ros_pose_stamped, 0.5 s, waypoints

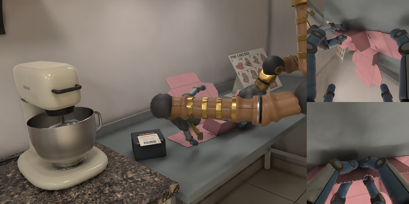R 405 -41 900, 43 16 -89, 66 62 43, 9, tips 0 -12 179, 17 0 179, 0 17 179, -17 0 180. L 442 195 990, 23 -88 -40, -10 39 -91, 195, tips 0 110 179, 110 0 179, 0 -110 179, -110 0 179. Base. Camera -216 995 1351, 73 -63 -27, -67 -74 -8
right_pose: {position: {x: 0.4045, y: -0.0406, z: 0.8996}, orientation: {x: 0.405, y: 0.883, z: 0.166, w: 0.169}}
right_gripper: {position: 0.0095}
right_thumb: {thumb_x: 0.0000, thumb_y: -0.0121, thumb_z: 0.1791}
right_index: {index_x: 0.0174, index_y: -0.0001, index_z: 0.1794}
right_middle: {middle_x: -0.0003, middle_y: 0.0170, middle_z: 0.1790}
right_ring: {ring_x: -0.0170, ring_y: 0.0002, ring_z: 0.1798}
left_pose: {position: {x: 0.4423, y: 0.1952, z: 0.9902}, orientation: {x: -0.108, y: 0.831, z: -0.541, w: 0.070}}
left_gripper: {position: 0.1954}
left_thumb: {thumb_x: 0.0000, thumb_y: 0.1097, thumb_z: 0.1788}
left_index: {index_x: 0.1097, index_y: 0.0001, index_z: 0.1790}
left_middle: {middle_x: 0.0001, middle_y: -0.1103, middle_z: 0.1793}
left_ring: {ring_x: -0.1096, ring_y: 0.0001, ring_z: 0.1791}
base: {forward: 0.0000, left: 0.0000, turn_left: 0.000}

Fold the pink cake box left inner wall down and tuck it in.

right_pose: {position: {x: 0.4040, y: -0.0405, z: 0.9000}, orientation: {x: 0.405, y: 0.883, z: 0.166, w: 0.169}}
right_gripper: {position: 0.0080}
right_thumb: {thumb_x: 0.0000, thumb_y: -0.0116, thumb_z: 0.1787}
right_index: {index_x: 0.0063, index_y: -0.0001, index_z: 0.1789}
right_middle: {middle_x: 0.0002, middle_y: 0.0163, middle_z: 0.1784}
right_ring: {ring_x: -0.0160, ring_y: 0.0002, ring_z: 0.1788}
left_pose: {position: {x: 0.4437, y: 0.1945, z: 0.9862}, orientation: {x: -0.108, y: 0.831, z: -0.541, w: 0.070}}
left_thumb: {thumb_x: 0.0000, thumb_y: 0.1098, thumb_z: 0.1787}
left_index: {index_x: 0.1096, index_y: 0.0001, index_z: 0.1790}
left_middle: {middle_x: 0.0001, middle_y: -0.1102, middle_z: 0.1793}
left_ring: {ring_x: -0.1102, ring_y: 0.0001, ring_z: 0.1792}
